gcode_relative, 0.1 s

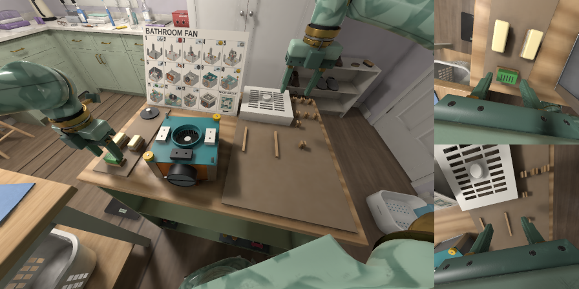R 508 -369 1034, 0 0 -100, -49 -87 0, 60. L 523 212 917, 0 0 -100, -47 -88 0, 58. Base. Head -17 50. Camera 186 -22 1263, 61 -19 -77, -29 -96 0

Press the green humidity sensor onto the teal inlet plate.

T2 G91 G1 X0.2 Y-0.4 Z-4.3
